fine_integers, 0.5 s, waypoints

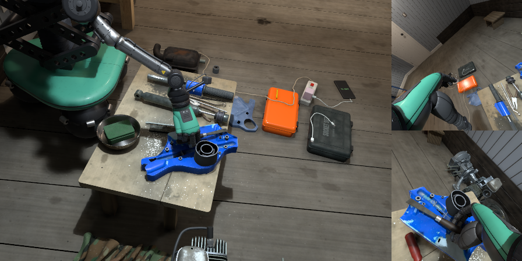R 581 -458 60, 1 16 -99, 47 -87 -14, 17, tips 15 31 124, 23 63 125, 6 63 125, -10 43 56, -22 42 51. L 592 -76 426, 0 0 -100, -100 0 0, 96, tips 15 12 123, 21 -106 124, 4 -106 125, -13 -107 122, -28 -104 102. Camera 590 -1219 929, 1 68 -74, 99 8 8
58058,-45756,6034,-29001,-7177,-781,1656,1526,3141,12395,2343,6294,12473,589,6301,12484,-996,4317,5579,-2196,4200,5081,59191,-7622,42584,22228,-22201,-15,9600,1504,1199,12309,2110,-10565,12424,397,-10618,12530,-1254,-10692,12153,-2813,-10438,10221

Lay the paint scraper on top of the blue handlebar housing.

57950,-45665,5072,-29065,-7143,-822,134,1616,4413,12002,2250,5796,12306,560,5719,12222,-1008,4341,5567,-2159,4200,5072,59168,-7620,42611,22223,-22196,-10,9600,1504,1199,12309,2110,-10565,12424,397,-10618,12530,-1254,-10692,12154,-2813,-10438,10221
